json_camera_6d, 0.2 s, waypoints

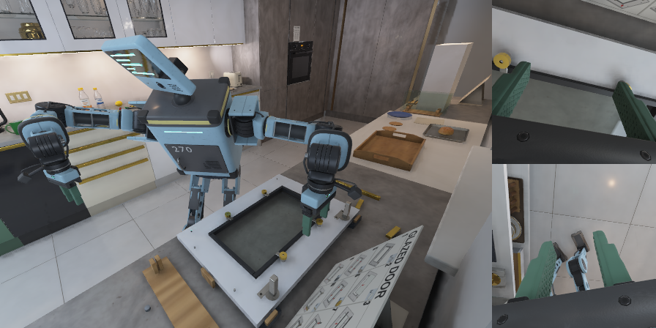R -607 125 779, 5 88 47, -90 -16 41, 40. L 203 169 641, 5 88 47, -71 36 -61, 88. Base. Camera 610, -5 -88 -47
{"right": {"position": [-0.607, 0.125, 0.779], "rotation": [-0.434, 0.444, -0.784, -0.899, -0.163, 0.406], "gripper": 0.040}, "left": {"position": [0.203, 0.169, 0.641], "rotation": [0.707, 0.301, -0.640, -0.706, 0.364, -0.608], "gripper": 0.088}, "base": [0.000, 0.000, 0.000]}

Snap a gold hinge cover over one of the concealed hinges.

{"right": {"position": [-0.607, 0.125, 0.779], "rotation": [-0.434, 0.444, -0.784, -0.899, -0.164, 0.405], "gripper": 0.040}, "left": {"position": [0.238, 0.147, 0.673], "rotation": [0.719, 0.295, -0.629, -0.693, 0.369, -0.619], "gripper": 0.088}, "base": [0.000, 0.000, 0.000]}
